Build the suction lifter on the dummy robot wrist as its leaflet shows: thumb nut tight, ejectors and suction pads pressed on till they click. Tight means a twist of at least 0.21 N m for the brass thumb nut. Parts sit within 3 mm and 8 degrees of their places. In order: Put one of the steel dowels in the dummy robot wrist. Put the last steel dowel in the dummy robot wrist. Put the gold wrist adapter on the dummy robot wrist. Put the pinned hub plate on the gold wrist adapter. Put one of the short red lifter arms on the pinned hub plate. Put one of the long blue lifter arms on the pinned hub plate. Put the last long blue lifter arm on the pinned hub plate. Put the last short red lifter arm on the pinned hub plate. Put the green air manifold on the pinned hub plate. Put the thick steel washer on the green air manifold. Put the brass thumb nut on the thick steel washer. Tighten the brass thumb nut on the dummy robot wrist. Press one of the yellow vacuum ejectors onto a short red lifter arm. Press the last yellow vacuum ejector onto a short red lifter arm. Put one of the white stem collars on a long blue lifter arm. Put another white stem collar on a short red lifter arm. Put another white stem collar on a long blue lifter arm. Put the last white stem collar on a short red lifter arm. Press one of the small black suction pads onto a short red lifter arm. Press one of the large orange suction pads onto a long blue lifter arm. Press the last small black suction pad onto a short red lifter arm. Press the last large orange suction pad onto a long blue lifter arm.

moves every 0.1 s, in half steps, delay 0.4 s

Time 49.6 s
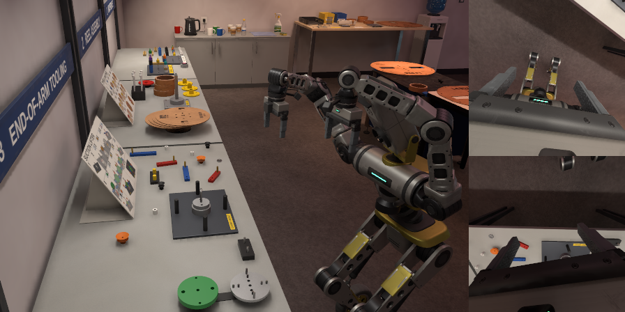C525 R542651623500600500542500409110e589621672 L586630549500600500458500591110e649604527

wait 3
R500502500e500494504 L500502500e505488496
Re499488507 Le508480492
Re498486510 Le508476492
Re498486510 Le508474492
Re496482511 Le509470492
Re497480512 Le509466492
Re497478512 Le509464492
Re495476513 Le507462490
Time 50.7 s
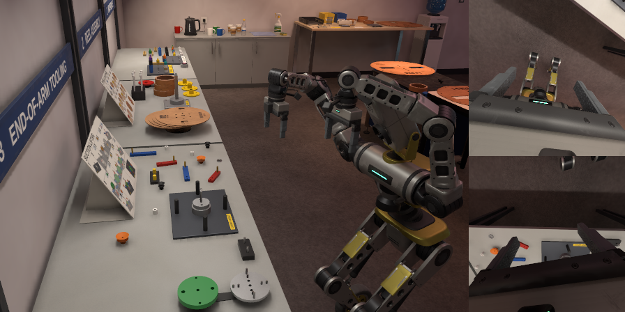C525 R542651623500600500542500409110e589619673 L586631549500600500458500591110e650601526

Re495474513 Le507460490
Re495474513 Le505458491
Re494474511 Le505458491
Re494474511 Le503460492
Re496474511 Le501460493
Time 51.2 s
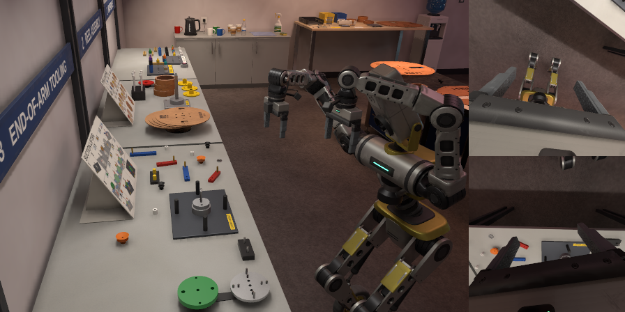C525 R542651623500600500542500409110e588613676 L586631549500600500458500591110e652592524

Re495474509 Le501460493
Re493474510 Le499460494
Re493474510 Le498460495
Re494472507 Le498460495
Re494472507 Le497460497
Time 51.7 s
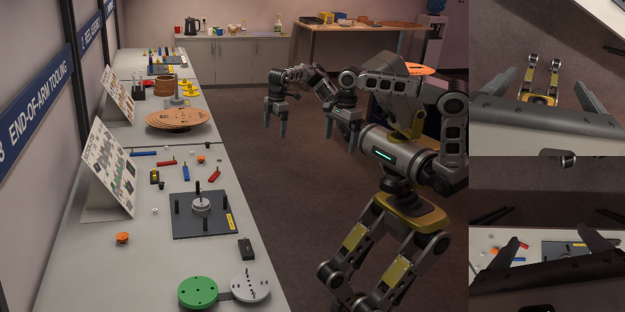C525 R542651623500600500542500409110e586605680 L586631549500600500458500591110e653578522

Re494472507 Le497462497
Re495476504 Le495468498
Re495482504 Le495474498
R500498500e497486503 L500498500e497480499
Re496488502 Le497484499
